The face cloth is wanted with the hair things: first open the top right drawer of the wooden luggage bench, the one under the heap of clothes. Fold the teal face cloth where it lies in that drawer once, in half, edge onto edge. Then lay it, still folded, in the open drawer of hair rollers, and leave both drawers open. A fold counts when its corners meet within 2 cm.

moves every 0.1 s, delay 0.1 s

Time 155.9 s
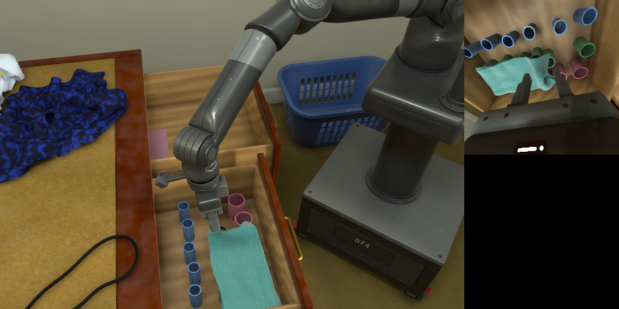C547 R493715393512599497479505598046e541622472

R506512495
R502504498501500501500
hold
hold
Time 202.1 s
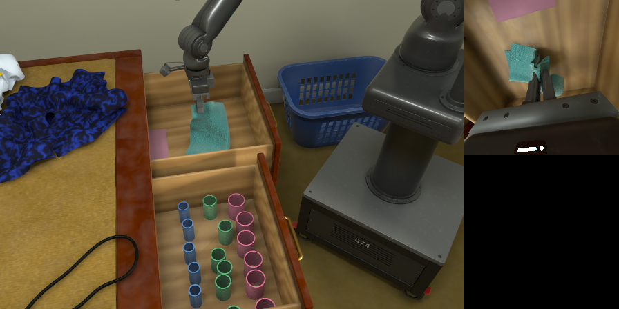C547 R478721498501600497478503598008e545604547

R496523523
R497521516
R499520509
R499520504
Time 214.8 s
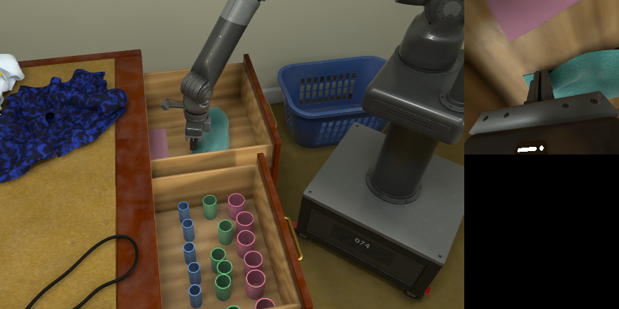C547 R473743481490600500502500600003e536615527

hold
hold
hold
hold
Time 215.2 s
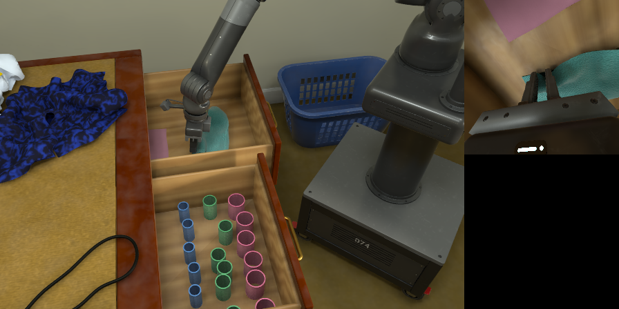C547 R473744481490600500502500600022e536616527

hold
hold
hold
R501493500500500500512
R503487499500500499500
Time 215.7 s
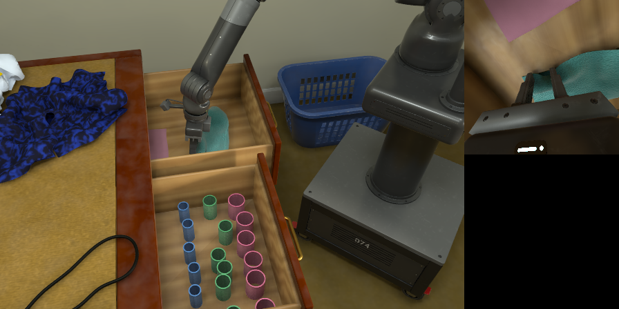C547 R473743481490600500502500600034e536616527

R508487498500500497500
R514492497499500494500
R516496497499500494500
R514500498500500495500
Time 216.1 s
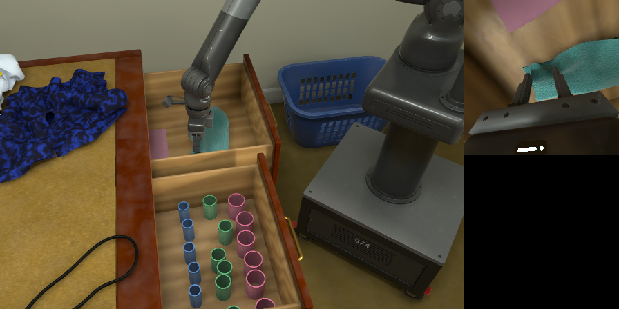C547 R477739480496600500502500600046e537612528

R508500499500500496500
hold
hold
R500500500
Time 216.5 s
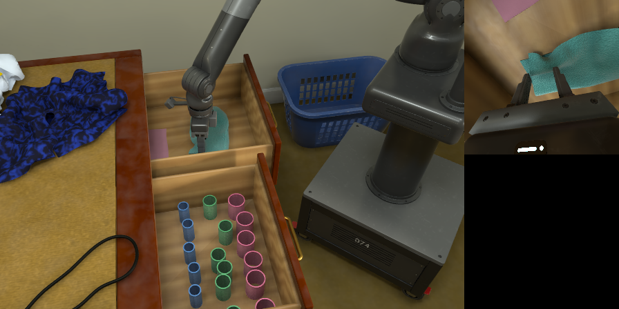C547 R480739480500600500502500600046e537613529

hold
R497500500500497501494
R490499499500491503500
R485499498500487503500
R485501498501486503500
R488506499500488503500
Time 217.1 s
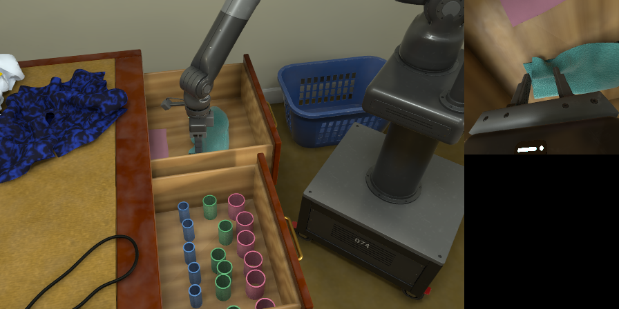C547 R476739479497600499491500600046e537614529

R492510498500491502500
R496513500500495501500
R498514499500496500500
R498510500500497500500
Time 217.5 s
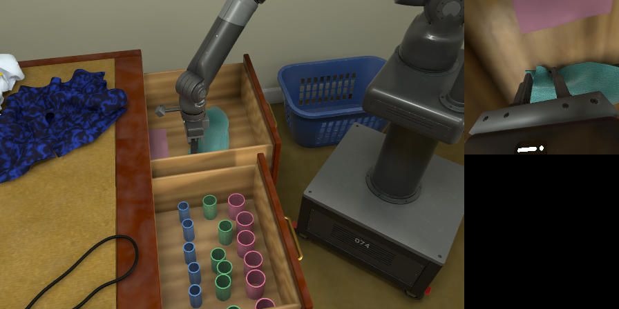C547 R473743479495600499477500597040e536619528

hold
R501501500
hold
R500500500
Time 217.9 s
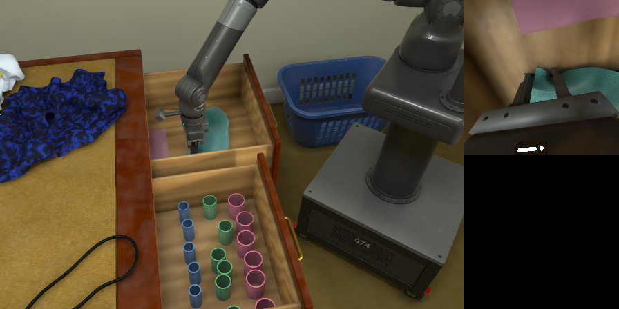C547 R472745479495600499475500597040e535622528

R500500500500500500490
R500500500500500500490
R500500500500500500490
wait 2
R500500500500500500490
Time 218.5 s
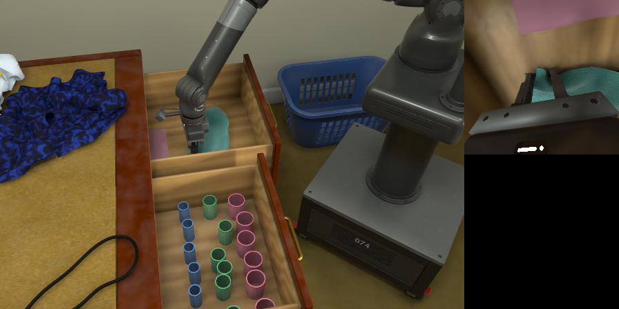C547 R472745479495600499475500597031e535622528

R500500500500500500490
R500499500500500500490
R500499500500500500490
R500500500500500500494
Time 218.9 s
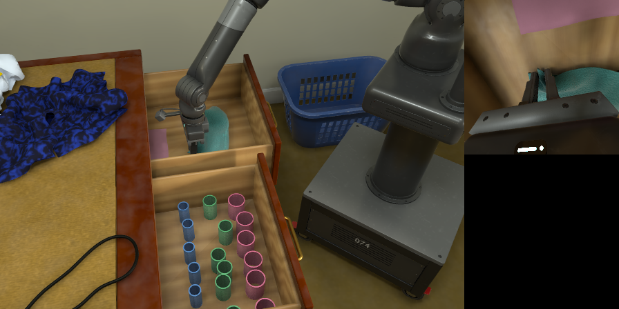C547 R472745479495600499475500597012e535622528

R500500500500500500495
hold
hold
hold
R500500500500500500490
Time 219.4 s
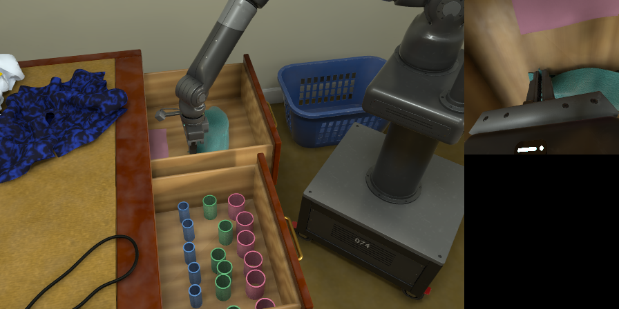C547 R472745479495600499475500597005e535622528

hold
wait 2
R505489501
R510478501
R514471502500500499500
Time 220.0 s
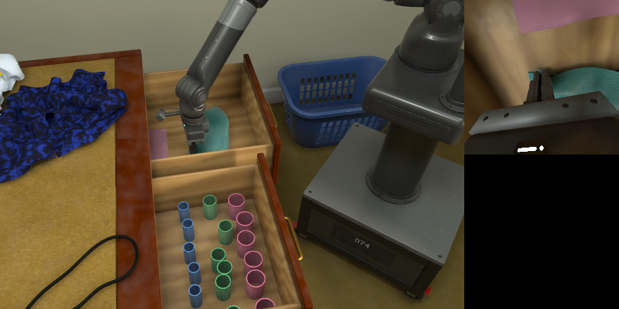C547 R472745479495600499475500597004e536620529

R518471502500500498500e508474512
R523473501500500498500
R528477501501500498500
R531481501501500498500
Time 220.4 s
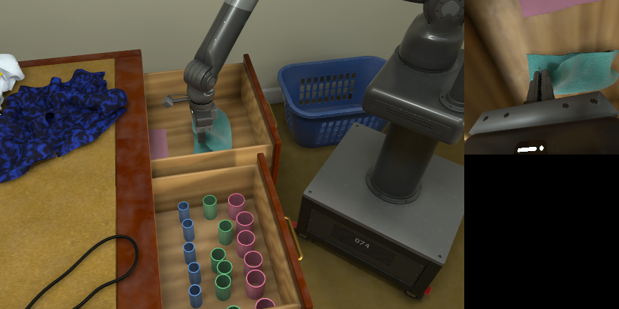C547 R481732480496600499475500597004e539608533

R532484501500499498500
R525489499500498498500
R514494495500497498500
R496504492500496498500
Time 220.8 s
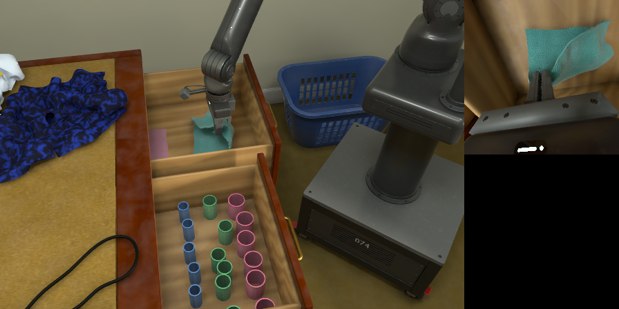C547 R493725480498600500474500596004e543597535

R480513491500496499500
R474517492500496500500
R477517494500496501500
R481517496499496502500
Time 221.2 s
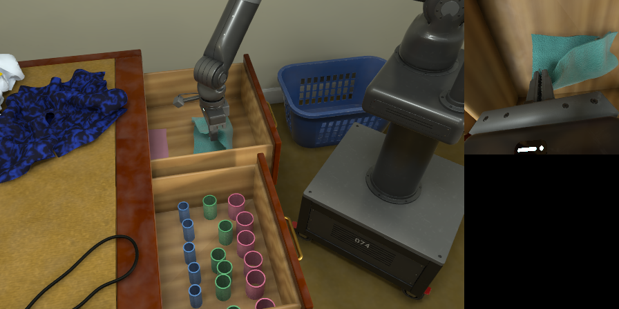C547 R487729476500600500468500595004e540604532

R483517497499496502500
R484516497500496502500
R486515497500496502500
R492509499
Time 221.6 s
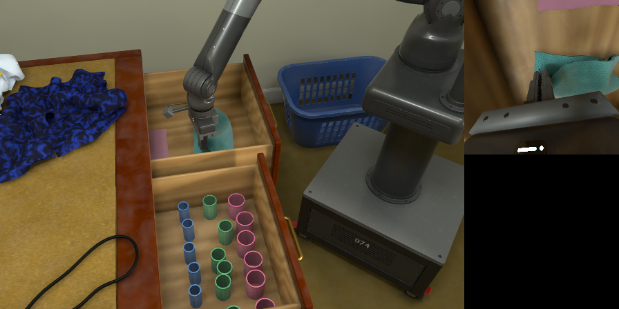C547 R480737475498600499463500593004e537613529

hold
hold
R500499500
R499500499
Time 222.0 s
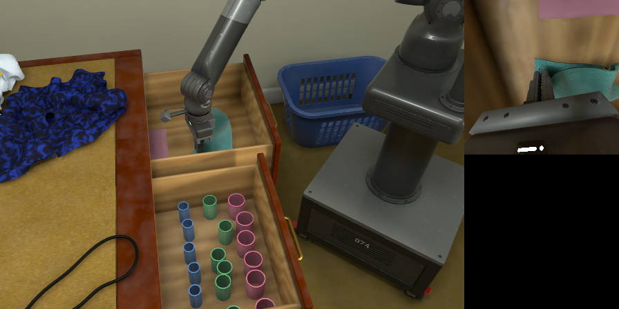C547 R478739474497600499462500592004e536616528

R497503497500497500500
R496507494500494500500
R495508493500493501500
R495509493500494501500
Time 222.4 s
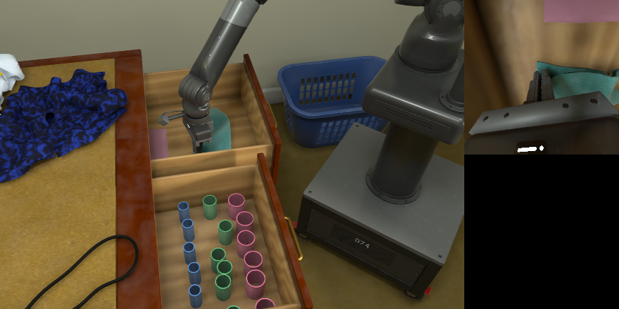C547 R476741473497600499457500590004e536618528

R496508495499496500500
R498508497499497500500
hold
R499501500
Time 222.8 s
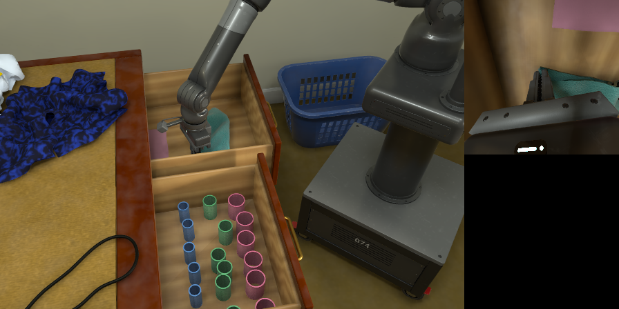C547 R475744471497600498452500588004e535622526

hold
R500500500
R500500500500500500526
hold
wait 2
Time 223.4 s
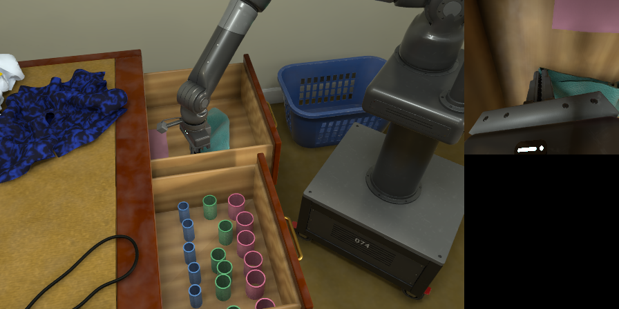C547 R475745471496600498452500588008e535623526

hold
hold
R500498500500500500516
R501491500501502500500
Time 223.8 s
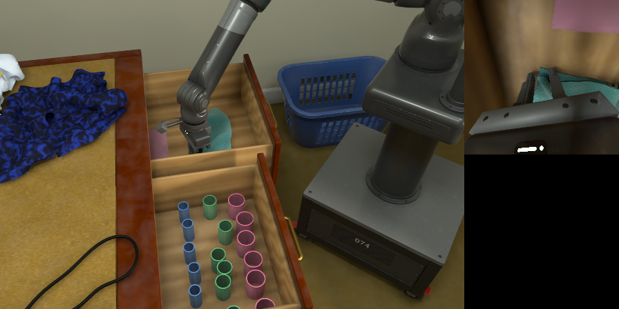C547 R475745471496600498452500588030e535623526

R501484501501504499500
R502485504500508499500
R505491507500512499500
R506495509500514499500e502493506
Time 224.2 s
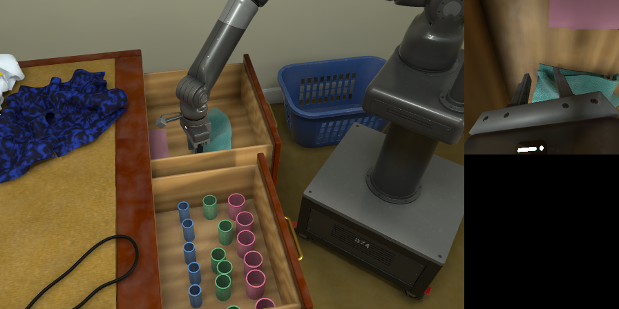C547 R475740472497600499458500591046e535618526

R507498510500515498500
R507499511501516498500
R507499510501516499500
R506500510500514499500
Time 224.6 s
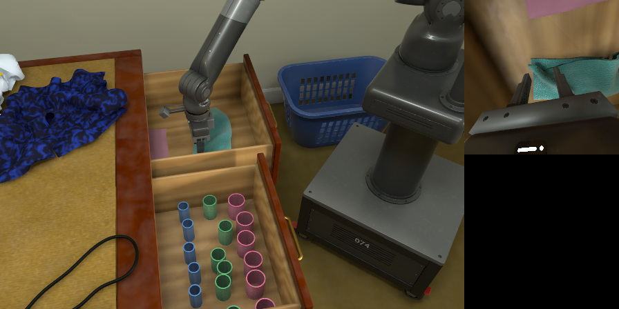C547 R478739476499600500479500598046e536615528

R506500509500511499500
R504500505500507499500
hold
hold
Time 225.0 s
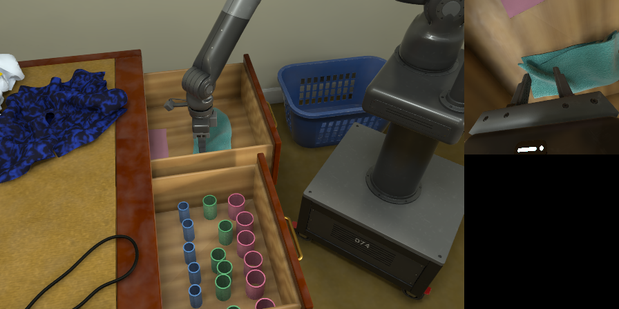C547 R480738479500600500495500600046e537613529

hold
R502500500501493500490
R504500501501487500500
R505499502501484501500
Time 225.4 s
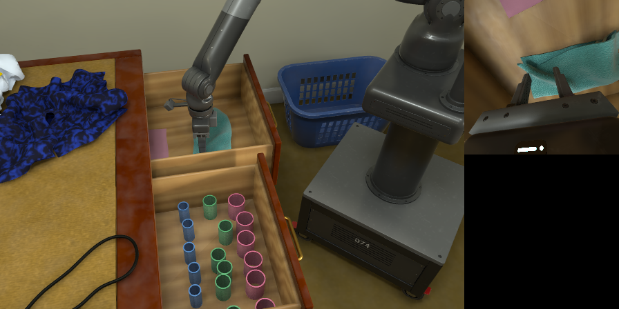C547 R480739479500600500495500600046e537613529

R506499502501483501500
R506500501501483500500
R505502501501483500500
R504505501501486500500
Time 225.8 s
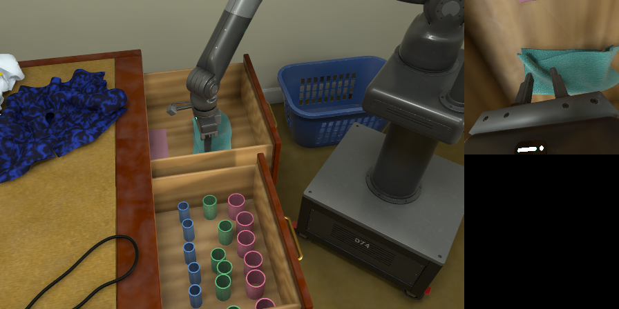C547 R483739480499600502468498595036e538612531

R503508501500490500500
R502512501500494500500
R501513501500496500500
R500509500
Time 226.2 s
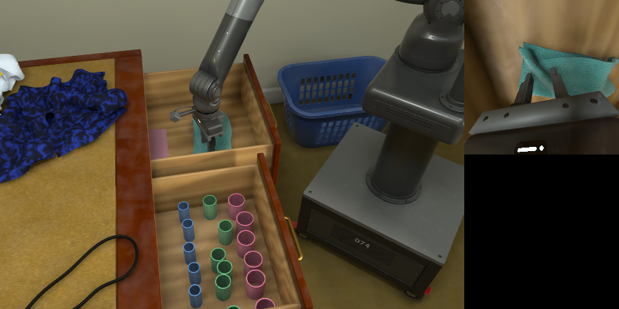C547 R484742481499600502453497588036e537614532

R500503500
hold
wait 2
R500500500
R500502500
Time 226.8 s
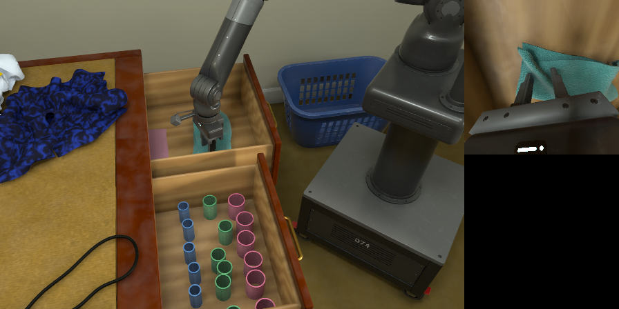C547 R484744481499600502452497588036e537616531

R500503500
R500503500
R500503500
R500503500
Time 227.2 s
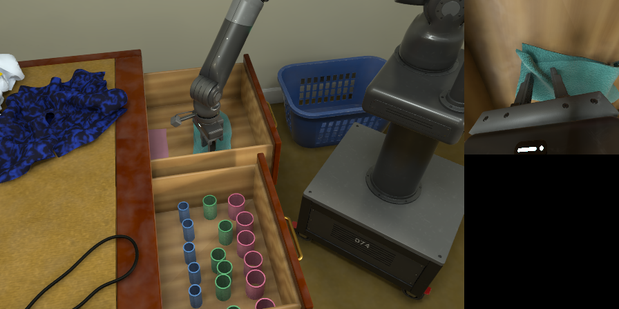C547 R484745481499600502452497588036e537617531

hold
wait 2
R500500500
hold
hold
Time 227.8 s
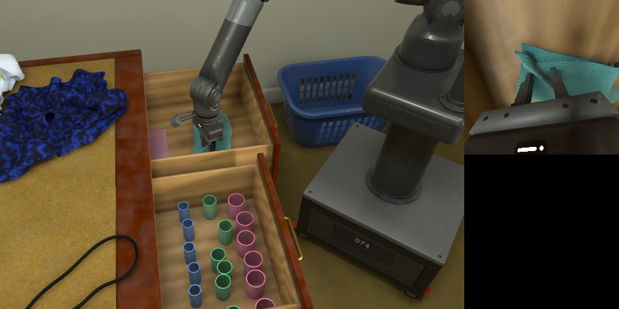C547 R484745481499600502452497588036e537617531

hold
R500500500
hold
R500500500
hold
R500500500500500500524
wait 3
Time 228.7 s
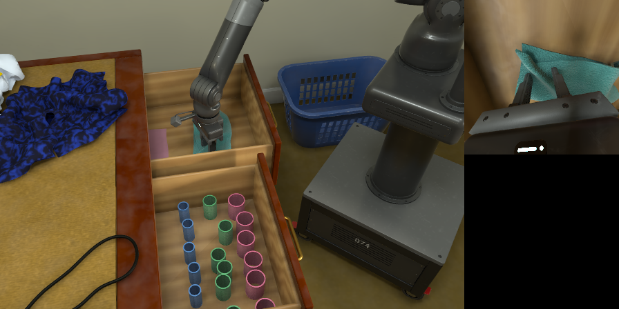C547 R484745481499600502452497588045e537617531

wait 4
R500501500
hold
R500502500
hold
R500502500
hold
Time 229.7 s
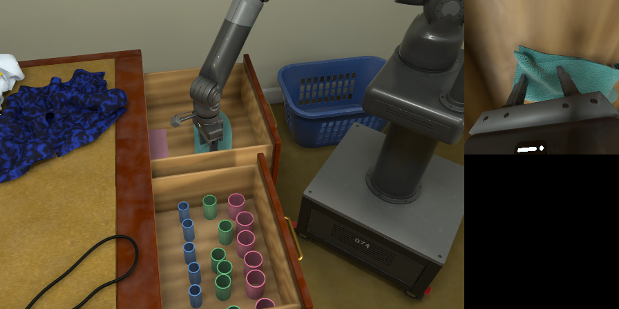C547 R484746481499600502452498588060e537617531

R500502500500500500506
hold
R500503500
hold
R501502500501500500507
hold
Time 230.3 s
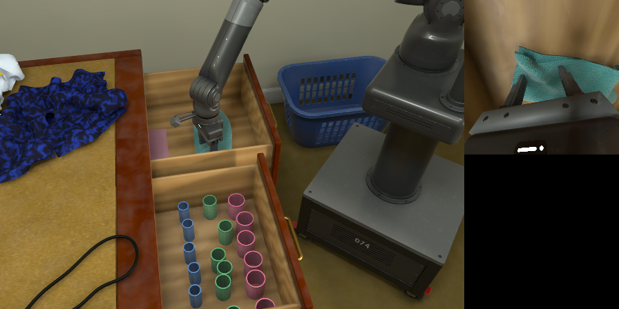C547 R484746481499600502452498588065e537617531

hold
hold
R501503500500500500504
hold
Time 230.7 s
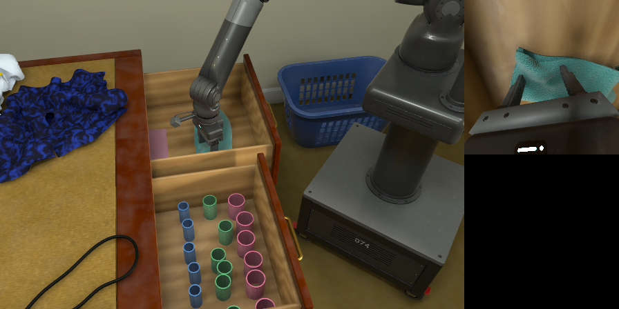C547 R484746481499600502452497588072e537617531

hold
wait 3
R500492499500502500500
R499486499499505500490
R497486498499510500490
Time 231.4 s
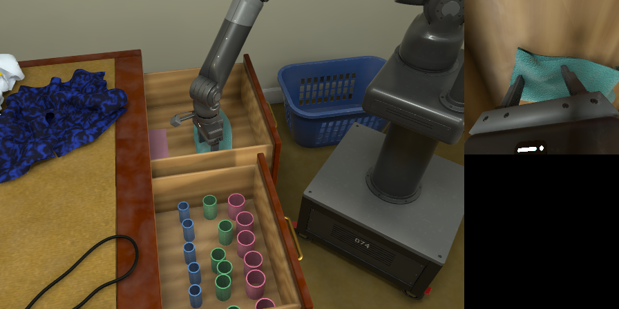C547 R484745481499600502453498588076e537616531

R496490498499514500472
R496494498499516500500
R496498498499517500500
R496500498500516500500
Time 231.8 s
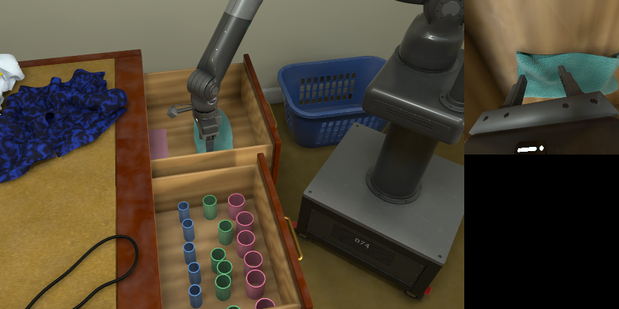C547 R483740480499600500470499595066e537613531

R497501498500515500500
R497505499500512500500
R498508499500507500500
hold
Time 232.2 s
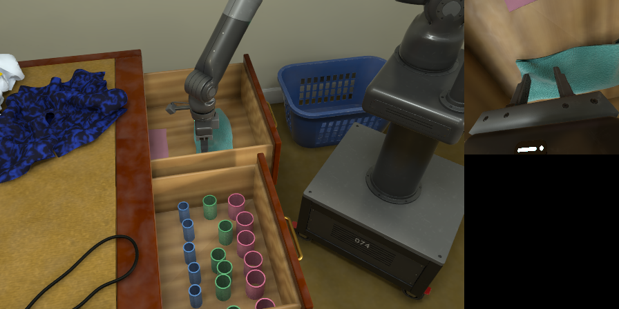C547 R481741479500600500490500599048e537614528

hold
hold
R500504500
R499508500
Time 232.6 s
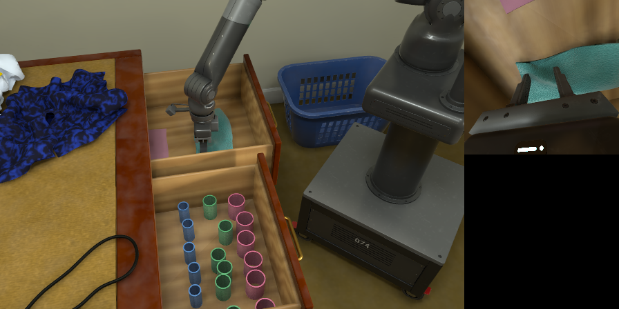C547 R481743479500600500494499600048e536615528

hold
R500502499499500500500
hold
R500500500
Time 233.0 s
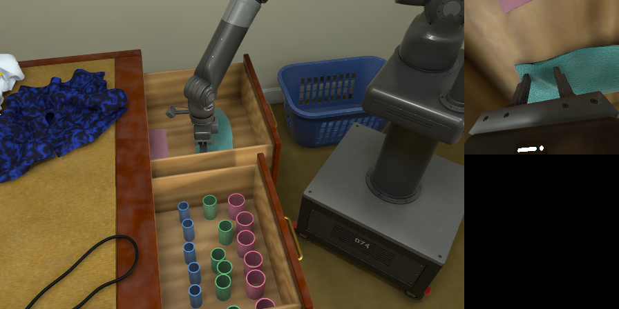C547 R481745479500600500494500600048e536617528

hold
R500501500
R500502500
R500503500
R500503500
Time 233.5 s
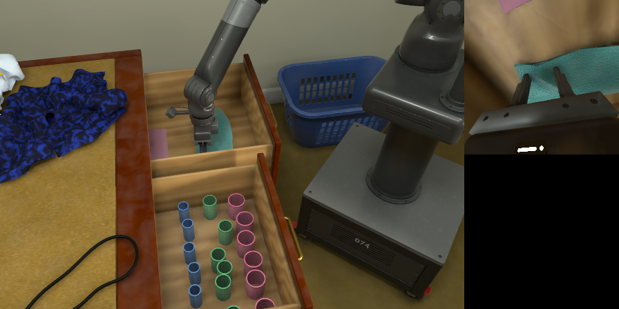C547 R481745479500600500494500600048e536617528

R501503500
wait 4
R500503500500500500490
R500503500500500500490
R501503500500500500490
hold
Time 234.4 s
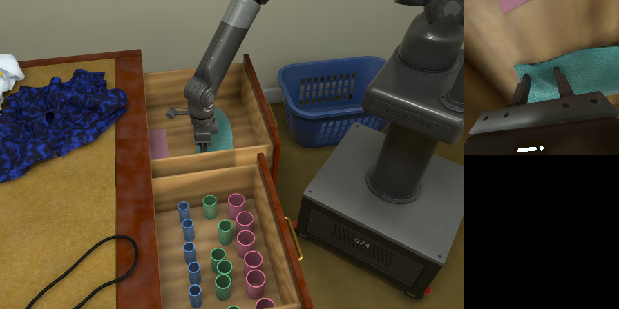C547 R481746479500600500494500600048e536617528

R501503501500500499490
R500503501500500499490
R500503500500500500490
R501503500501500500490
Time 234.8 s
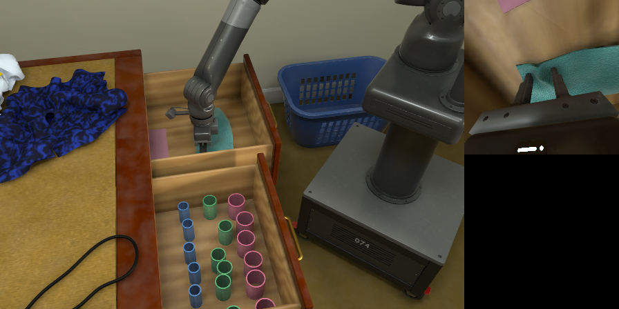C547 R481746479500600499494501600038e536618528

hold
R500503500500500500500
R500503501500500500490
R501503501500500500490
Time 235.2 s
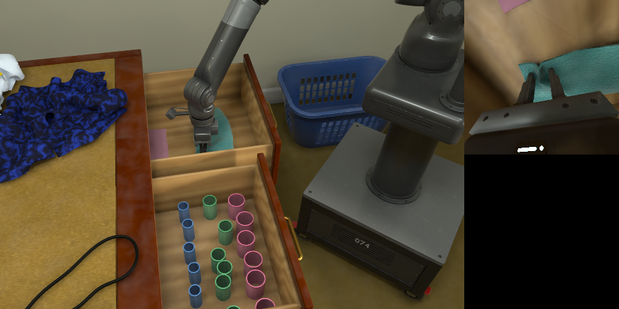C547 R481746478500600500494500600029e536618527

R501503501500500500490
R501503501500500500490
R501503501500500500494
R501504501500500500495
